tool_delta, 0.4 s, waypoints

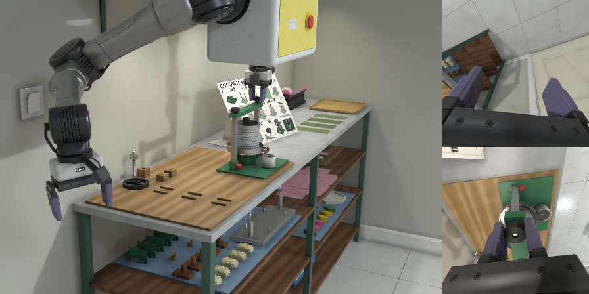R 144 417 2112, 0 100 0, 92 0 -39, 29. L -274 440 1078, 7 100 6, -86 9 -50, 94. Base. Camera 668, 0 28 96, 100 -2 0

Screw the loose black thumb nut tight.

R500500500500500595490 L500500500 B500500500
